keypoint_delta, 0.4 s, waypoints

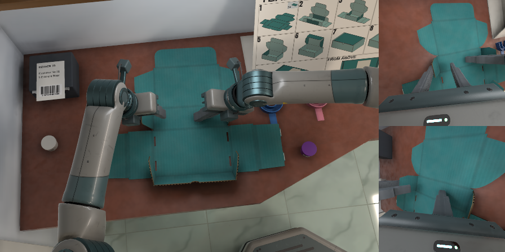R 28 1055 395, -50 86 5, 86 49 11, 0. L -102 1014 384, 26 94 20, 96 -27 1, 55. Base. Camera 1072, 0 94 33, 100 0 0

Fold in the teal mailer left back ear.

R499512499502501502502501502 L525499526479509460541495456 B500500499
